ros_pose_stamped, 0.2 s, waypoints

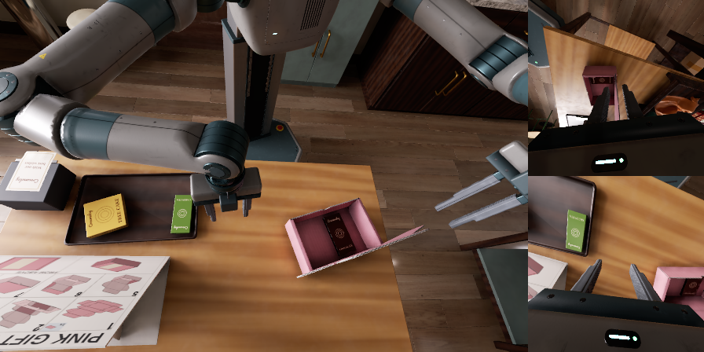R 516 -346 914, 7 -1 -100, 23 97 0, 66. L 730 76 1033, 4 -42 -90, 100 8 0, 30. Base. Camera 683 -393 1482, -36 26 -90, 40 91 11
right_pose: {position: {x: 0.5164, y: -0.3461, z: 0.9141}, orientation: {x: 0.118, y: 0.992, z: -0.003, w: 0.037}}
right_gripper: {position: 0.0664}
left_pose: {position: {x: 0.7299, y: 0.0764, z: 1.0332}, orientation: {x: 0.663, y: 0.716, z: -0.147, w: 0.161}}
left_gripper: {position: 0.0300}
base: {forward: 0.0000, left: 0.0000, turn_left: 0.000}

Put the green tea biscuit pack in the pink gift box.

right_pose: {position: {x: 0.4880, y: -0.3905, z: 0.9048}, orientation: {x: 0.140, y: 0.990, z: -0.003, w: 0.032}}
left_pose: {position: {x: 0.7298, y: 0.0765, z: 1.0333}, orientation: {x: 0.664, y: 0.716, z: -0.147, w: 0.161}}
